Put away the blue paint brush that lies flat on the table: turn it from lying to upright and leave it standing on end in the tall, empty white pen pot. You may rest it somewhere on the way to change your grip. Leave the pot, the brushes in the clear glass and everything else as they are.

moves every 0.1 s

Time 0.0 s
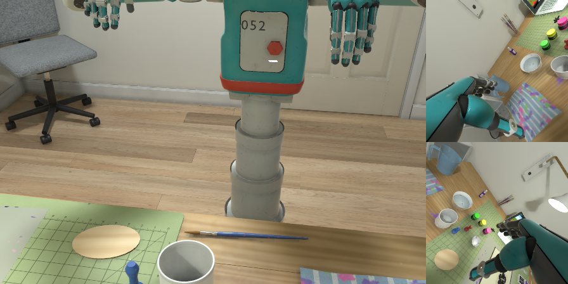C532 R470538399500600500484500401064t510492581i514569582m503570583r492570580l481569568e446536448 L538542379500600500516500599064t510508581i514431582m503430583r492430580l481431568e584530418

R501500501 L501500502
R501502501 L501502501e497506498
R501508501e500507500 L501508501e495516496
R500516501e499513500 L500516501e493527494
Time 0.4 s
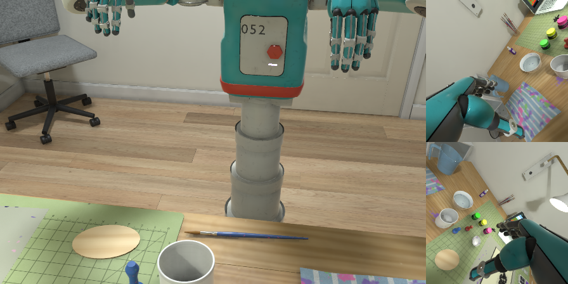C532 R471540398500600500484500401064t510492581i514569582m503570583r492570580l481569568e446537448 L538545379500600500516500599064t510508581i514431582m503430583r492430580l481431568e584533417

R500522501e498520500 L500523501e494533494
R501526501e498523500 L500527501e495534495
R501525502e499523499 L501525502e495533495
R501524502e499523498 L501524502e495532495
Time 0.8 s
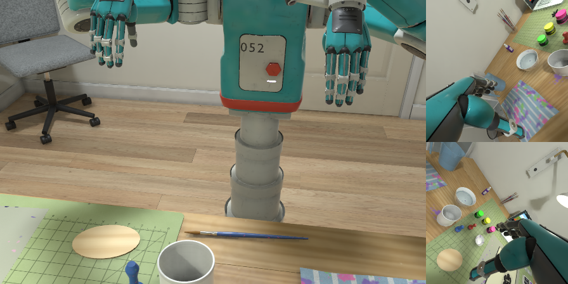C532 R470551398500600500484500401064t510492581i514569582m503570583r492570580l481569568e444546448 L538556379500600500516500599064t510508581i514431582m503430583r492430580l481431568e582547415

R501522502e500523497 L501522501e494529495
R501522501e500523497 L501522501e495530496
R501518501e500519497 L501518502e495526496
R501516502e500518497 L500516502e494524496
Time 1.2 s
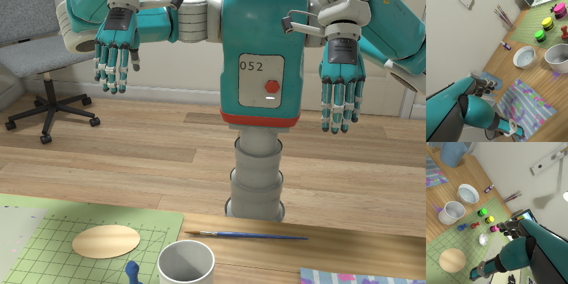C532 R471560398500600500484500401064t510492581i514569582m503570583r492570580l481569568e444555448 L538565379500600500516500599064t510508581i514431582m503430583r492430580l481431568e581559413

R500512502e501516496 L501512502e493522496
R500506502e501509497 L501506502e492515496
R501501502
hold
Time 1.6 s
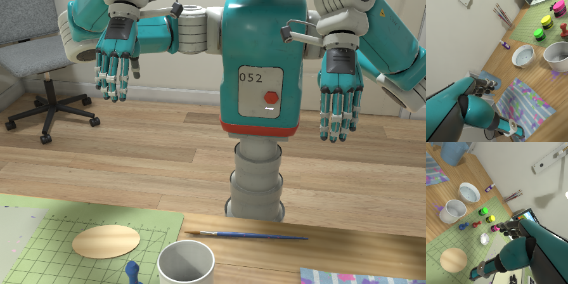C532 R470563399500600500484500401064t510492581i514569582m503570583r492570580l481569568e444559447 L538567379500600500516500599064t510508581i514431582m503430583r492430580l481431568e578566412

hold
hold
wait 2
Li499500500m500508501r500504501l500501500
Li497500499m500528492r500522499l501512504
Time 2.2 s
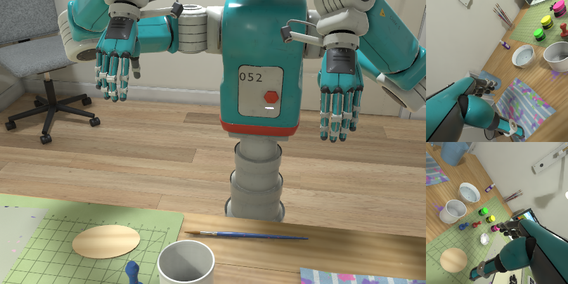C532 R470563399500600500484500401064t510492581i514569582m503570583r492570580l481569568e444559447 L538567379500600500516500599064t510508581i514431582m503432583r492431580l482432568e578566412

Lt500500498i497500498m501538476r501540483l503532500
Li497500498m501528470r502536469l505540483
Lm501512478r502519467l503528470
Ll501510474
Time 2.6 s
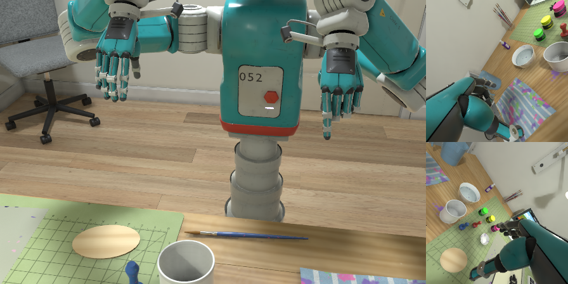C532 R470563399500600500484500401064t510492581i514569582m503570583r492570580l481569568e444559447 L538567379500600500516500599047t510507580i510431580m504470554r493473552l486474553e578566412

Lm500501495l500500488
Lr500500497l501500496
R498500502 L499503503l501500498
R493500504 L495510507e502503501
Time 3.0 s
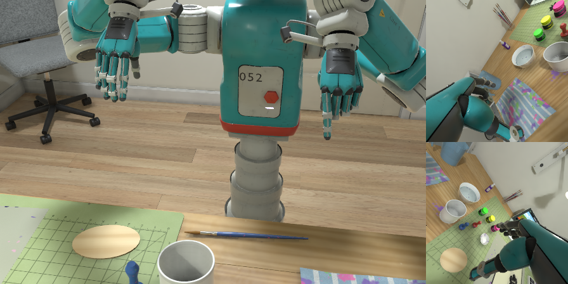C532 R470563399500600500484500401064t510492581i514569582m503570583r492570580l481569568e444559448 L537567380500600500516500599047t510507579i510431580m504471550r494474544l486475540e578566412

R487500506 L490517511t500497498i500503498e504503501
R481500508 L485524514500499500500t500488502i500512502m500500499l500500499e503504501
R477500508 L481531516t500499500i500501499e501505500
R474499509 L478537518500498500500t500498496i500502495e499504500
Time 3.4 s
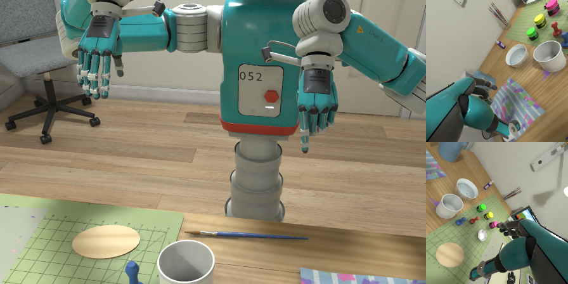C532 R462563401500600500484500401064t510492581i514569582m503570583r492570580l481569568e440560453 L531578385500600500515500599037t510501580i510438581m504471549r494474543l486474539e580567413

R475499509 L476541519500497501500t500494492i500506492e492507498
R479499508 L475543520500497501500t500491493i500509494
R484500506 L475544519500497500500t500491496i501509497m500500501
R489499505 L477543518500497500500t500494499i501504499
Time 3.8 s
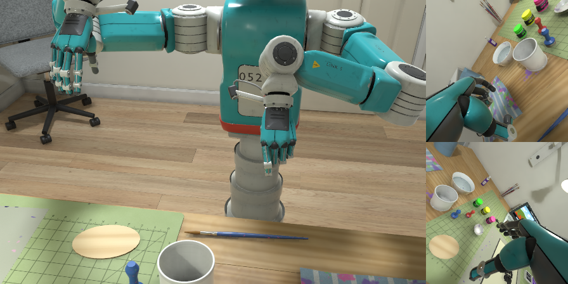C532 R453563404500600500484500401064t510492581i514569582m503570583r492570580l481569568e438561459 L520596392500600500510500599025t510494572i510446573m504471549r494474543l486474539e574573412

R494499504 L479544518500497500500t501486497i502513496m501500499r500500499l500500499
L481546516t500497500i500503500m501500500r499500500l500500501
L482547514500498501500r500500501l500500501e482523506
L485546511t500503501r500500501
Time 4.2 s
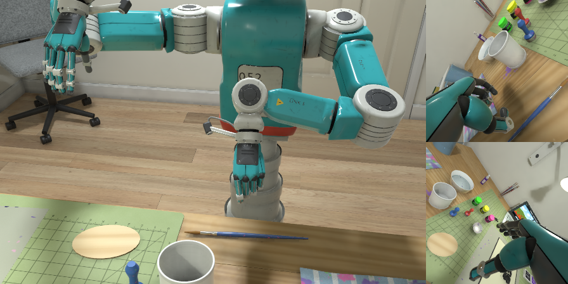C532 R451563405500600500484500401064t510492581i514569582m503570583r492570580l481569568e438561460 L511616399500600500507500600016t510487572i511452572m505471549r493474543l486474539e566584413

L490542509
L495536506
L498527504
L500519502
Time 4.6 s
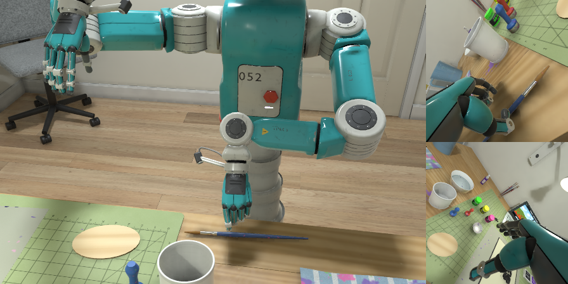C532 R451563405500600500484500401064t510492581i514569582m503570583r492570580l481569568e438561460 L508631401500600500506500600017t511488572i511451573m505471549r494474544l486474540e563592417

L501511502
hold
L501500501
hold
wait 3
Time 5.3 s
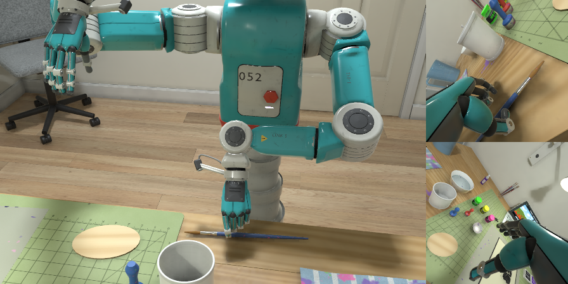C532 R451563405500600500484500401064t510492581i514569582m503570583r492570580l481569568e438561460 L508634401500600500506500600017t511488572i511451573m505471549r494474544l486474540e562593417

R503499502
L502499501
R502499502
hold
L501499501
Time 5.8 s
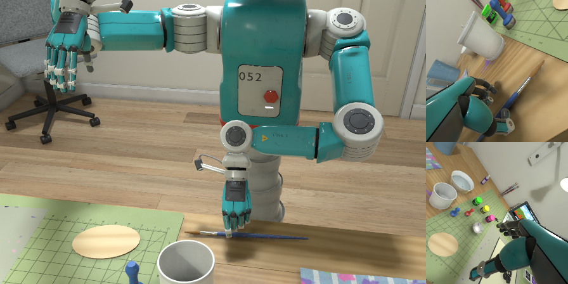C532 R451563405500600500484500401064t510492581i514569582m503570583r492570580l481569568e438561460 L508634401500600500506500600017t511488572i511451573m505471549r494474544l486474540e563593417

hold
L501501501
L502505500499499500500
L502508500t500496500i500502500
L502509501500499500500t501491498i501507498m500500499r500500499l500500499
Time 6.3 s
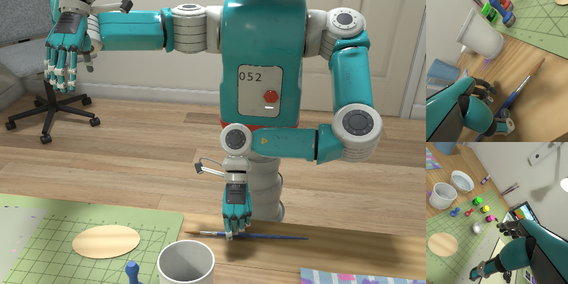C532 R451563405500600500484500401064t510492581i514569582m503570583r492570580l481569568e438561460 L508636401500600499506501600016t511487572i511451573m505471549r494474544l486474540e562594418

L502508501t500496499i500503499m499500500
L502506501t500502500i500499500r500499500
L501504501r500500501
Li500498501l500500501
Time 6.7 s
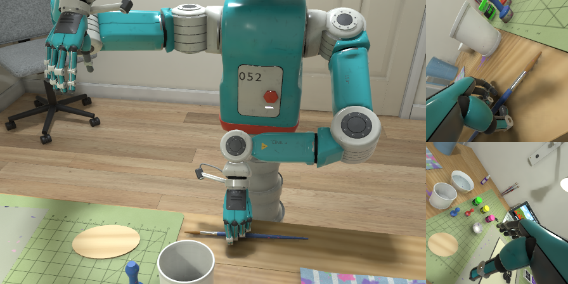C532 R451563405500600500484500401064t510492581i514569582m503570583r492570580l481569568e438561460 L508639401500600500505500600013t511485572i511453572m504471549r494473543l486474539e562596419

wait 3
L501500501
hold
L501501501
Lt500494500i500505500
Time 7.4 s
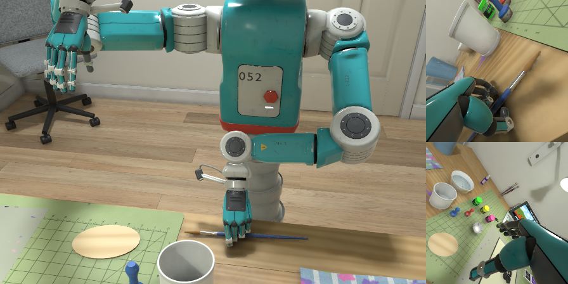C532 R451563405500600500484500401064t510492581i514569582m503570583r492570580l481569568e438561460 L508640401500600500505500600014t511486572i511452573m504471549r494474544l486474540e562596419

hold
hold
Lt501498500i501504500
Li501504500
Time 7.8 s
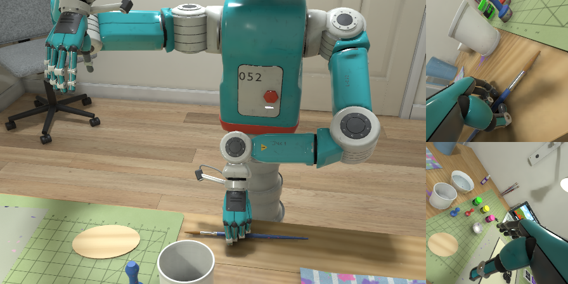C532 R451563405500600500484500401064t510492581i514569582m503570583r492570580l481569568e438561460 L508640401500600500505500600006t511480572i511457572m504471549r494474544l486474540e562596419

Lt500501500i500504500
Lt500504500i500504500
Li500504500
Li501504501
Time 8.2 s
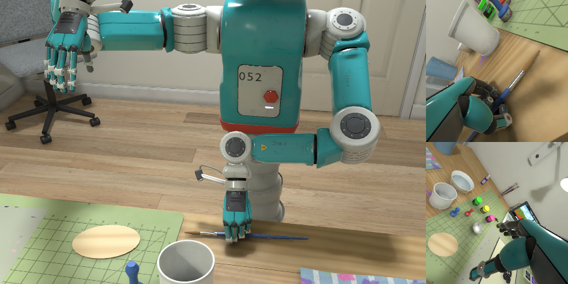C532 R451563405500600500484500401064t510492581i514569582m503570583r492570580l481569568e438561460 L508640401500600500505500600006t511482572i512461572m504471549r494474544l486474540e562596419

Li501504501
L501501501i500504500
L501501501t500497500i500501500
L501500501t500495499i500501499m500500499r500500498l500500499
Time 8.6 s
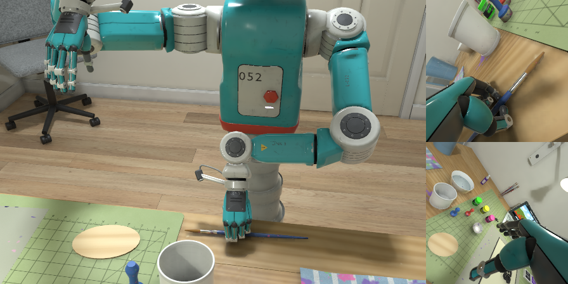C532 R451563405500600500484500401064t510492581i514569582m503570583r492570580l481569568e438561460 L508640401500600500505500600005t511483572i513466572m504471549r494474544l486474540e562596419

Lm500500498l500500498
Lt500496500
Lr500500499
hold
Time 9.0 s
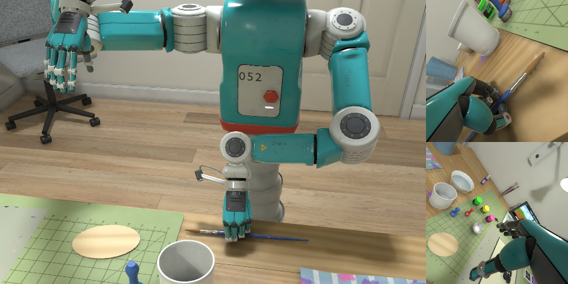C532 R451563405500600500484500401064t510492581i514569582m503570583r492570580l481569568e438561460 L508640401500600500505500600003t511481572i513465572m504471547r494474542l486474538e562596419

hold
L502495500
L502488500
L501478501500500502500
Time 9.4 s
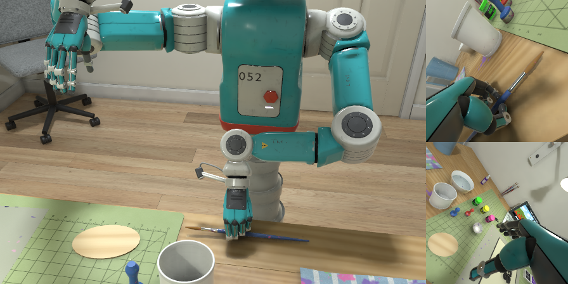C532 R451563405500600500484500401064t510492581i514569582m503570583r492570580l481569568e438561460 L508638401500600500505500600003t511480572i512465572m504471547r494474542l486474538e563595418

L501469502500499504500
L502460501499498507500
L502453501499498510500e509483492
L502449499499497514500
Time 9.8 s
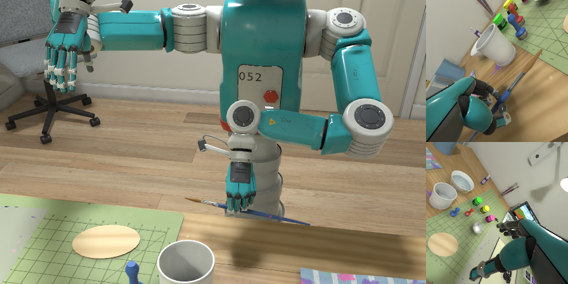C532 R451563405500600500484500401064t510492581i514569582m503570583r492570580l481569568e438561460 L508622401490599499503501600003t511480572i512464572m504471547r494474542l486474538e566590416

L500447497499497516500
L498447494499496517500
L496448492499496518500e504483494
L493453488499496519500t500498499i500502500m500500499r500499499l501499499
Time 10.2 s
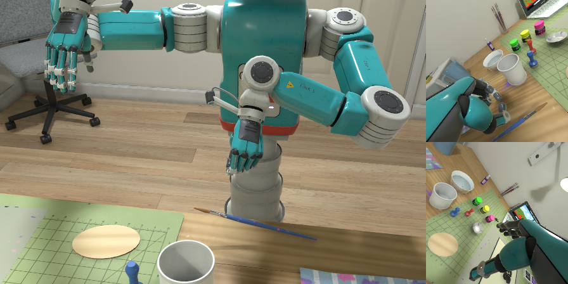C532 R451563405500600500484500401064t510492581i514569582m503570583r492570580l481569568e437561460 L507599398466594496497503600000t511478572i513466572m504471547r494474542l486474538e569583413

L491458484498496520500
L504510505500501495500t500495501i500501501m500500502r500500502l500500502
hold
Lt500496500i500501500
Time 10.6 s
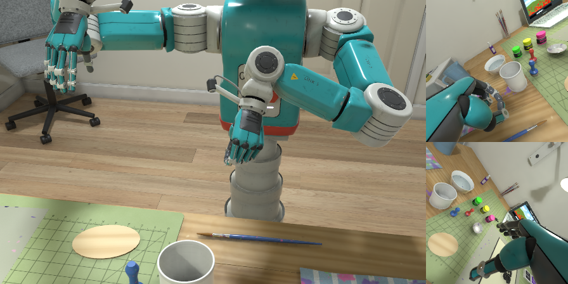C532 R451563405500600500484500401064t510492581i514569582m503570583r492570580l481569568e437561460 L506597398463593496496503600000t511475572i513467573m504472548r494473543l486474539e569583413

Lt500495500
Lt501498498i501503498l500500499
L502502501r500500499
L504511502500501499500t501500499i500500499
L506519502500502496500t500505500i499495500r499500500l500500501
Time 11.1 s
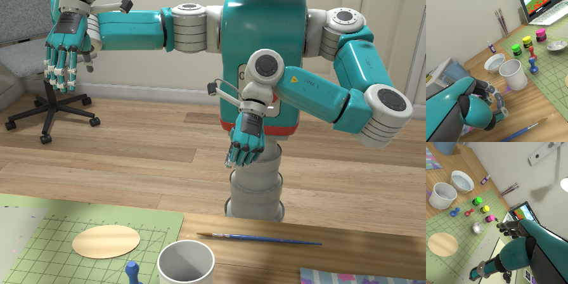C532 R451563405500600500484500401064t510492581i514569582m503570583r492570580l481569568e437561460 L507599398464593496497503600000t511474572i513467572m504471549r494473543l486474538e569584413

L507525502500503491500t500508500i499489500r500500501
L508529502500504488500i499491500r500500501
L508531502501506485500t499510501i498489500e501503501
L509533502501507483500t499506500
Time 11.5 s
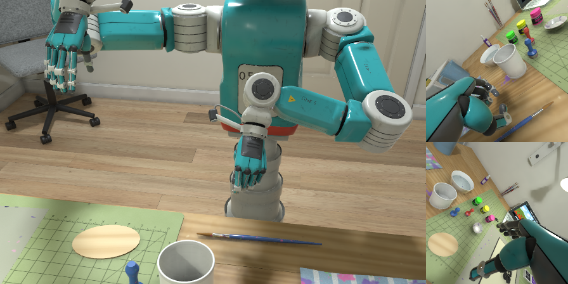C532 R451563405500600500484500401064t510492581i514569582m503570583r492570580l481569568e437561460 L510611399480598498503502600010t511483572i512455573m504471549r494473544l486474540e570586415

L509537503500506484500t499505500
L508538503500505487500
L507535503500503492500
L505530503500502496500
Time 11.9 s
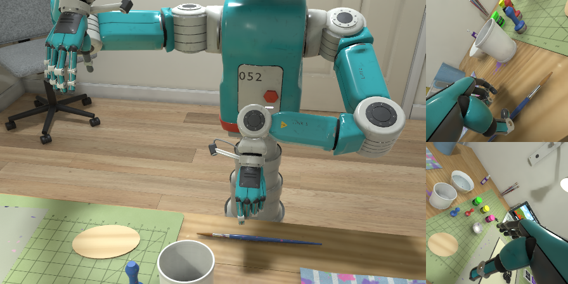C532 R451563405500600500484500401064t510492581i514569582m503570583r492570580l481569568e437561460 L513627399499600500511501599017t510487572i511451573m504471549r494473544l486474540e570591416

L504523502
L502514501
L501506501
hold
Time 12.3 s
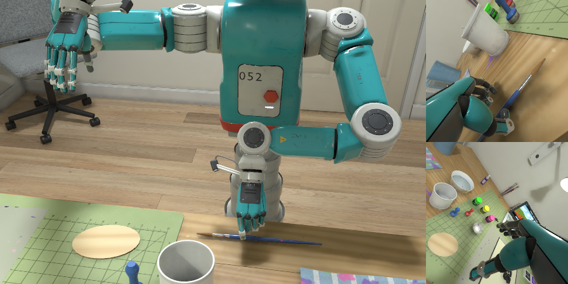C532 R451563405500600500484500401064t510492581i514569582m503570583r492570580l481569568e437561460 L514634400500600500512500599017t510487572i511451573m504471549r494473544l486474540e570594418

hold
L501504499500499500500
L500508498t501498500
L499510499500499501500t500495500i500502500r500500499l501500499e496501500
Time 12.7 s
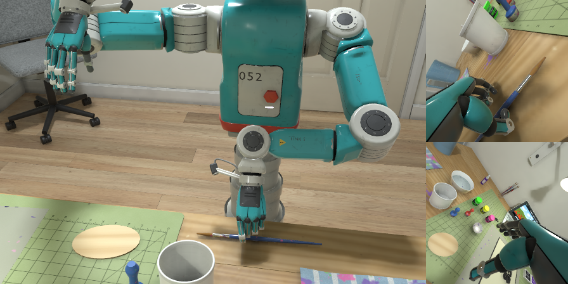C532 R451563405500600500484500401064t510492581i514569582m503570583r492570580l481569568e437561460 L514636399500600500511500599016t510487572i511451573m504471549r494473544l486474540e570595419

L500509500500499501500t500498500i500500501r499500500l501500500
L501507500500499500500t500498500i500502500r500500499l500500499
L500505501t500501500i500501500r500500501l500500501
hold
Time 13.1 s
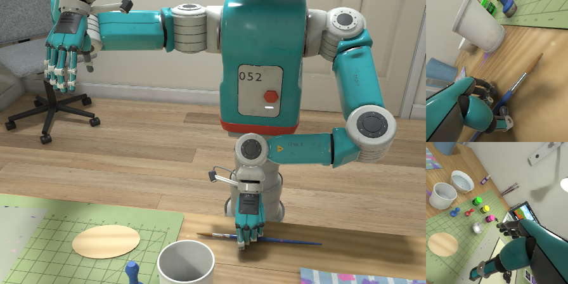C532 R451563405500600500484500401064t510492581i514569582m503570583r492570580l481569568e438561460 L514639399500600500510500600013t510484572i511452573m504471549r493474543l486474539e569595419

hold
hold
L502500500l500500499
hold
L501500501
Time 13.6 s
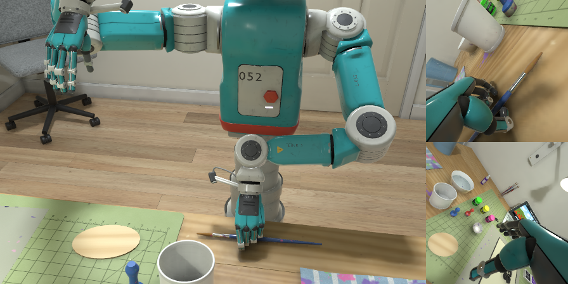C532 R451563405500600500484500401064t510492581i514569582m503570583r492570580l481569568e438561460 L514640399500600500510500600013t510485572i511453573m504471549r493474544l486474539e569595419

L501501501
Lt501495500i501505500
hold
hold
L501500501i500504501
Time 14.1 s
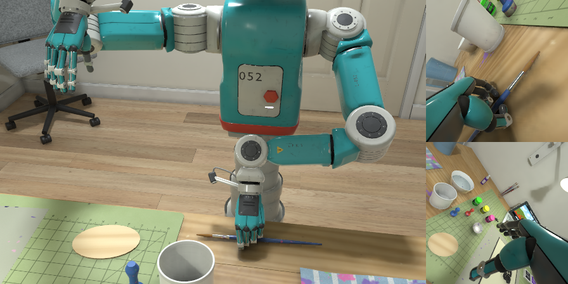C532 R451563405500600500484500401064t510492581i514569582m503570583r492570580l481569568e438561460 L514640399500600500510500600007t511481572i512457572m504471549r493474544l486474539e569595419

Li500504501
Lt500502500i500504500
Lt499504500i500505500
hold
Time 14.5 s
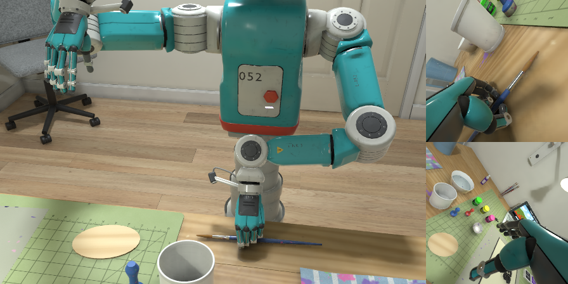C532 R451563405500600500484500401064t510492581i514569582m503570583r492570580l481569568e438561460 L514640399500600500510500600006t511482572i512462572m504471548r493474544l486474539e569595419

Lt500502500i501504500
Li500504500
Lt501498500i500501500
Lt501495500i500501500r500500499
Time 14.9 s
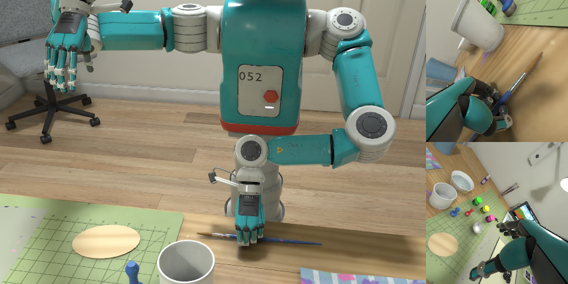C532 R451563405500600500484500401064t510492581i514569582m503570583r492570580l481569568e438561460 L514640399500600500510500600005t511483572i512465572m504471548r493474544l486474539e569595419

Lm500500499r500500498l500500499
Li500502499m500500498
Lr500500498l500500499
hold
hold
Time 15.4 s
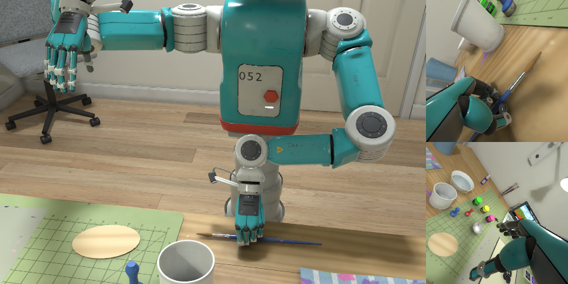C532 R451563405500600500484500401064t510492581i514569582m503570583r492570580l481569568e438561460 L514640399500600500510500600003t511481572i512465573m504471547r493474542l486474538e569595419

L501494501
L501488501
L501479500500500502500
L501471500500500504500
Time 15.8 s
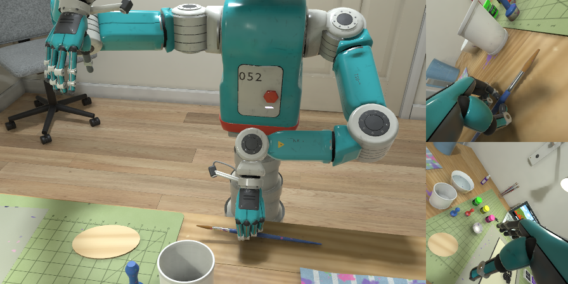C532 R451563405500600500484500401064t510492581i514569582m503570583r492570580l481569568e438561460 L514635399499600500510500600003t511481572i512465573m504471547r493474541l486474538e569594418

L501461500500499508500
L501453500501499511500e510482493
L501448499501499513500
L500446498501498515500
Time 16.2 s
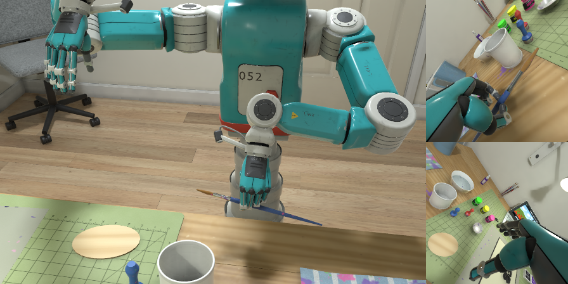C532 R451563405500600500484500401064t510492581i514569582m503570583r492570580l481569568e437561460 L513616398484599501509501600003t511481572i512465573m504471547r493474541l486474538e574587415

L498446496501498517500
L494448493501498519500e505483495
L490452490501498520500
L486457487500498519500
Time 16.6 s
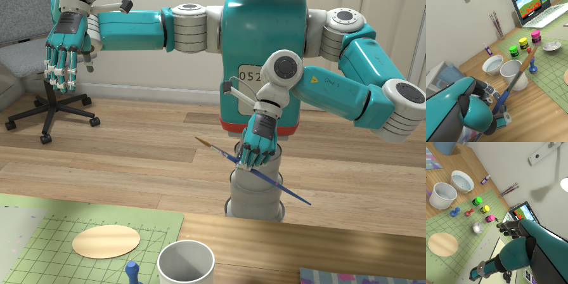C532 R451563405500600500484500401064t510492581i514569582m503570583r492570580l481569568e437561460 L510594395459591501505501600003t511481572i512465573m504471547r493474541l486474538e576580413

L482464483500498519500
L479470478501498520500
L474475472501498520500
L470480467501498519500
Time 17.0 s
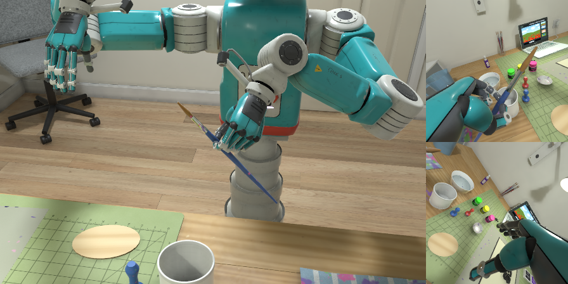C532 R451563405500600500484500401064t510492581i514569582m503570583r492570580l481569568e437561460 L500580385435576501502501600003t511481572i512465573m504471546r493474541l486474538e570578412

L467487464500498518500
L467493465500498517500
L471498470500498514500
L477500476500499511500t499497498l501500499
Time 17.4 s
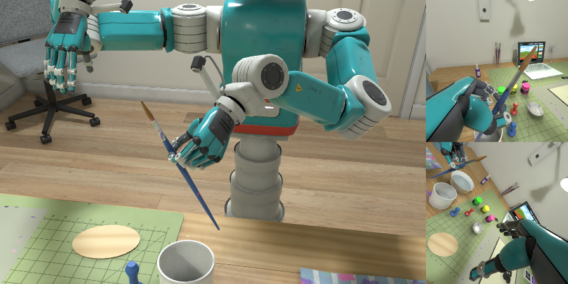C532 R451563405500600500484500401064t510492581i514569582m503570583r492570580l481569568e437561460 L485576370419558500500500600003t511481572i512465573m504471546r493474541l486474538e557578412

L484501483500499507500
L489501489499499505500
L495500495
hold
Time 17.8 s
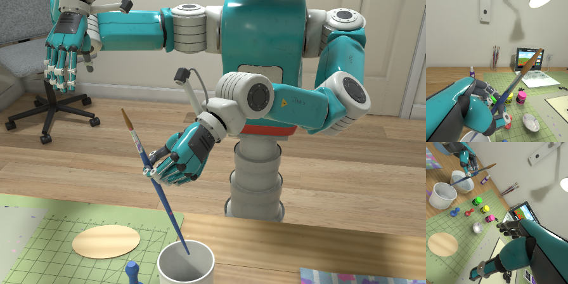C532 R451563405500600500484500401064t510492581i514569582m503570583r492570580l481569568e437561460 L479576364414551499499500600002t510480571i512465573m504471546r493474541l486474537e551577413

hold
hold
hold
hold
L502500503
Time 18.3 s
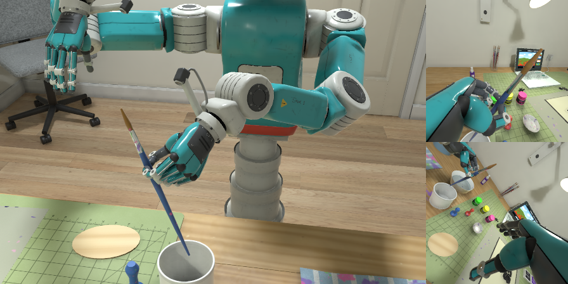C532 R451563405500600500484500401064t510492581i514569582m503570583r492570580l481569568e437561460 L479576364414551499499500600002t510480571i512465573m504471546r493474541l486474537e551577413

Lt501498500
hold
hold
L501505503
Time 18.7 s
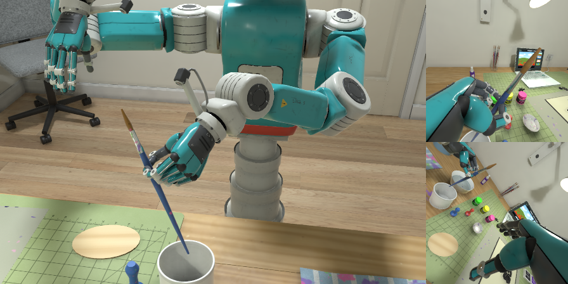C532 R451563405500600500484500401064t510492581i514569582m503570583r492570580l481569568e437561460 L479577364414551499499500600003t510481572i512465573m504471546r493474541l486474537e551577413

L500512503e500504501
L501519504
L502525504
L501530504
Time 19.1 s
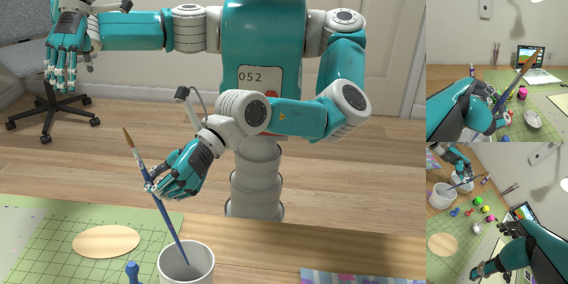C532 R451563405500600500484500401064t510492581i514569582m503570583r492570580l481569568e438561460 L479585365414551499499500600003t510481572i512465573m504471546r493474541l486474537e552581414

L500533505
L502533505
L504530504
L504525502
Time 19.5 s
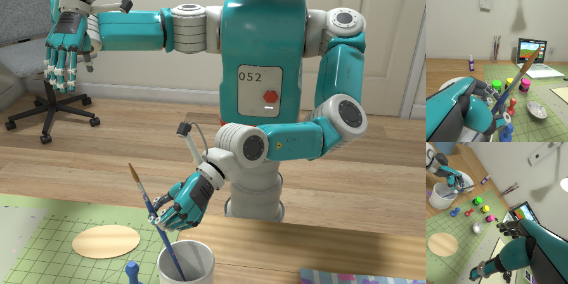C532 R451563405500600500484500401064t510492581i514569582m503570583r492570580l481569568e438561460 L479598366414551499499500600003t510481572i512465573m504471546r493474541l486474537e553589417

L503519502
L502513503
L501508503
L501503502
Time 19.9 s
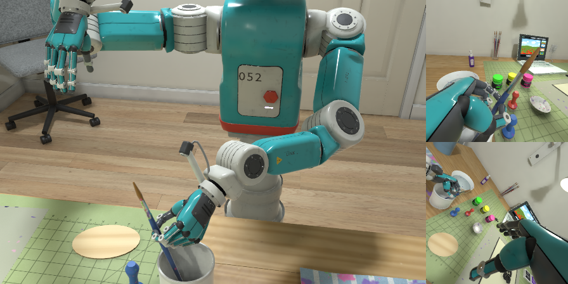C532 R451563405500600500484500401064t510492581i514569582m503570583r492570580l481569568e438561460 L480605367414551499499500600003t510481572i512465573m504471546r493474541l486474537e552592418

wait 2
L502499502
hold
Lt501499500i500501500
Lt501500500i500501500
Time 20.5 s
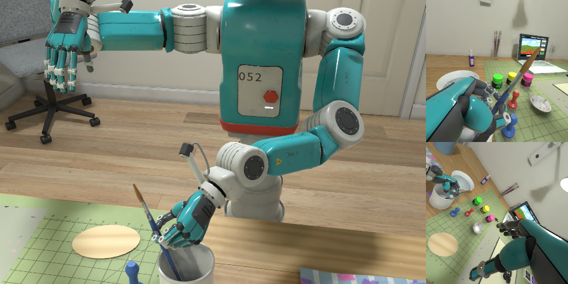C532 R451563405500600500484500401064t510492581i514569582m503570583r492570580l481569568e438561460 L480605366414551499499500600003t511481572i512465573m504471546r493474541l486474537e552592418

Lt500502500i500498500
Lt499504500i499496500
Lt499509500i499487499m500500501r500500501l500500501
Lt500506500i499489500
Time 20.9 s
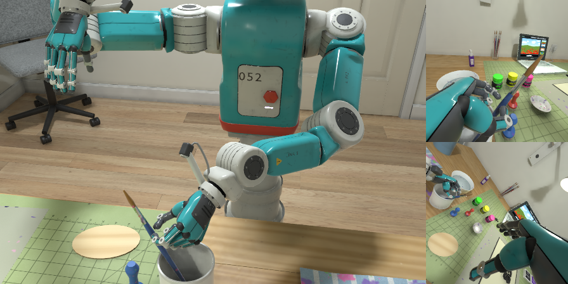C532 R451563405500600500484500401064t510492581i514569582m503570583r492570580l481569568e438561460 L480605366414551499499500600010t510485572i512459573m504471547r493474541l486474537e552592418

Lt500501500m500500502r500500501l500500501
Lr500500501l500500501
L505497502r500500501l500500501
L511493502r500500501l500500501
